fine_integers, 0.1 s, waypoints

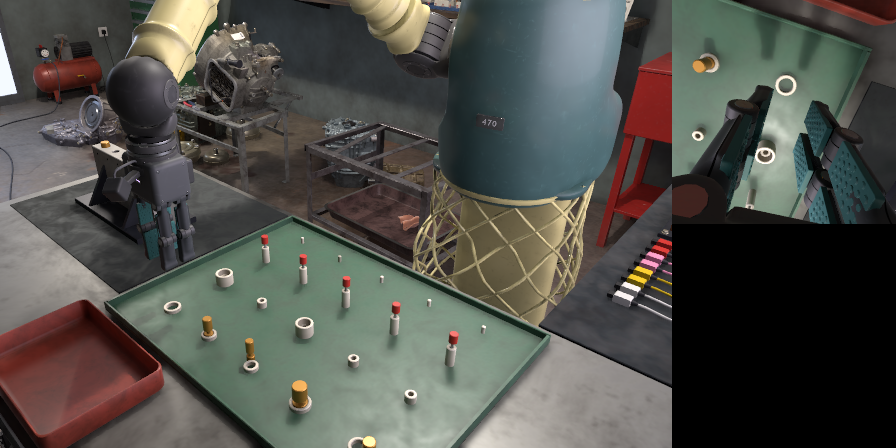R 881 -239 109, -1 -1 -100, -16 -99 1, 30. Camera 1323 344 522, -74 -48 -48, -55 84 0
88059,-23930,10926,31213,-2587,-126,3027

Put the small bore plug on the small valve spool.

89276,-21424,10270,31165,-2572,-43,3027
